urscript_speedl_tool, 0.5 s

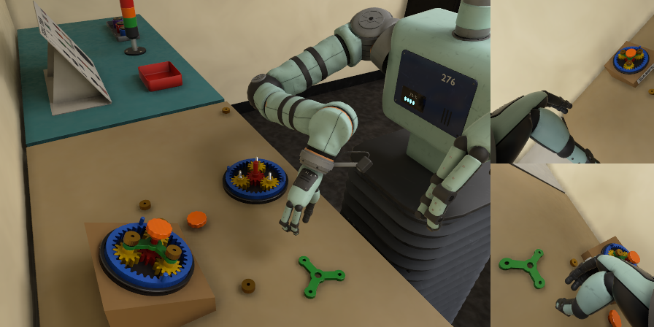R 107 542 534, 1 100 1, -68 1 -73, 25, tips 13 21 104, 18 58 106, 3 58 105. L 213 247 277, 0 100 0, 90 0 44, 81, tips 13 10 103, 18 -89 104, 3 -90 105. Base. Camera 620, 0 60 80, 100 0 0

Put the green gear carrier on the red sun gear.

speedl(in_tool([0.092, 0.043, 0.085, 0.01, 0.02, 0.47]), a=5) # right
rq_move(175) # right
set_thumb([0.000, 0.000, 0.000]) # right
set_index([0.000, 0.000, 0.000]) # right
set_middle([0.000, 0.000, 0.000]) # right
speedl(in_tool([0.001, 0.000, 0.000, 0.00, 0.00, 0.00]), a=5) # left
rq_move(0) # left
set_thumb([0.000, 0.000, 0.000]) # left
set_index([0.000, 0.000, 0.000]) # left
set_middle([0.000, 0.000, 0.000]) # left
set_base([0.000, 0.000, 0.000])
